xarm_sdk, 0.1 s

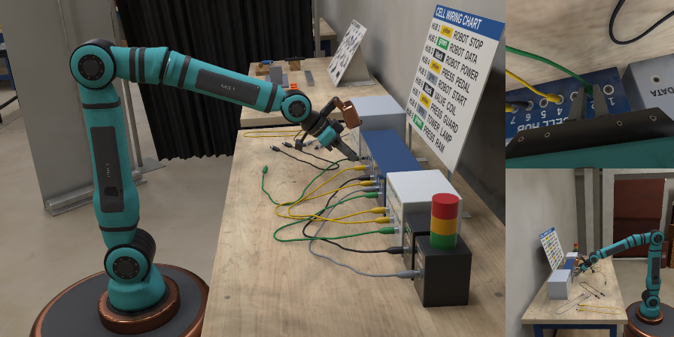R 746 89 60, 70 7 -71, -9 100 0, 14. Base. Camera 674 -1350 608, -14 92 -37, 99 12 -8
arm.set_servo_cartesian([745.8, 89.2, 60.3, 179.8, 44.5, -174.9])
arm.set_gripper_position(104)
base.move(0.0, 0.0, 0.0)

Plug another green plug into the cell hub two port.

arm.set_servo_cartesian([752.2, 90.8, 60.1, 179.8, 45.4, -174.9])
arm.set_gripper_position(0)
base.move(0.0, 0.1, 0.0)
